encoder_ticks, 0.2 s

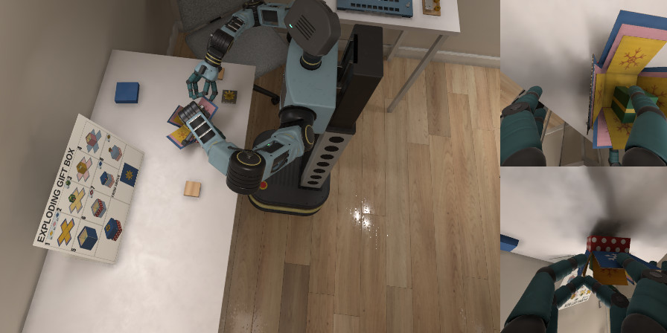R joints 50 35 -54 127 54 -70 -74, 437 32 915, 39 64 -66, -86 50 -2, 40, tips 18 -2 129, 19 53 130, -19 6 129, -19 -6 129. L joints -36 133 34 123 -50 57 16, 378 163 893, -7 -25 -96, 87 -49 7, 112, tips 21 69 129, 19 -66 131, -19 -66 131, -19 85 120. Torso joints 586. Base. Camera 171 764 2118, 2 -37 -93, -99 -12 2
2618,2443,1436,3493,2666,1253,1202,40,18,-2,129,19,53,130,-19,6,129,-19,-6,129,1642,3558,2440,3447,1475,2693,2224,112,21,69,129,19,-66,131,-19,-66,131,-19,85,120,586,0,0,2048

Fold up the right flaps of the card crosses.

2637,2399,1425,3455,2644,1246,1224,26,18,-2,129,19,51,132,-19,1,127,-19,-2,127,1613,3599,2457,3425,1497,2717,2213,111,18,66,131,19,-66,131,-19,-66,131,-19,56,135,585,0,0,2048
